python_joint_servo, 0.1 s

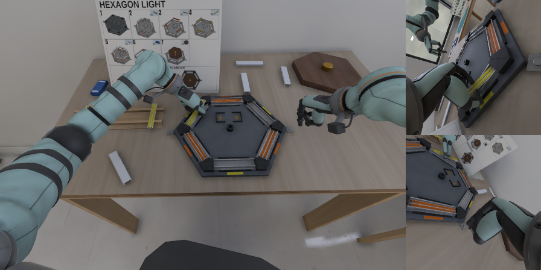R joints 63 65 -53 112 85 -70 46, 520 -168 88, 0 0 -100, 81 58 0, 0, tips 18 37 67, 15 40 104, 5 37 62. L joints 54 37 -29 74 120 -96 -56, 562 139 22, 22 -16 -96, 31 95 -9, 7, tips 14 -24 91, 15 -52 92, 6 -37 59. Torso joints 230. Base. Head 12 46. Camera 145 16 494, 57 15 -81, 21 -98 -3
right.servo_j([1.105, 1.142, -0.917, 1.962, 1.488, -1.214, 0.796])
right.gripper.move(0.000)
right.move_thumb(0.018, 0.037, 0.067)
right.move_index(0.015, 0.040, 0.104)
right.move_middle(0.005, 0.037, 0.062)
left.servo_j([0.949, 0.652, -0.512, 1.286, 2.103, -1.670, -0.972])
left.gripper.move(0.007)
left.move_thumb(0.014, -0.024, 0.091)
left.move_index(0.015, -0.052, 0.092)
left.move_middle(0.006, -0.037, 0.059)
torso.move(0.230)
base.move(0.000, 0.000, 0.000)
head.move(0.210, 0.802)

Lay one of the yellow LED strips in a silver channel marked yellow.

right.move_thumb(0.018, 0.038, 0.068)
right.move_index(0.014, 0.040, 0.105)
right.move_middle(0.005, 0.036, 0.063)
left.servo_j([0.949, 0.654, -0.512, 1.287, 2.105, -1.671, -0.971])
left.gripper.move(0.008)
left.move_thumb(0.014, -0.023, 0.091)
left.move_index(0.015, -0.053, 0.092)
